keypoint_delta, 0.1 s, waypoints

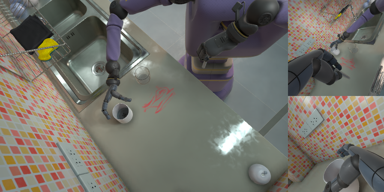R -211 744 198, 60 26 -75, -78 -1 -63, 83, tips 17 -21 98, 26 101 101, 7 101 101. L 155 568 336, -1 100 0, 95 1 30, 2, tips 17 -30 105, 26 -47 106, 7 -48 106. Camera 846, -12 94 32, 99 13 0

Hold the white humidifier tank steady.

R500536501500499500500499500t500499500i500499501m500499500 L499499500499500499508501502t500491497i500507496m500504499
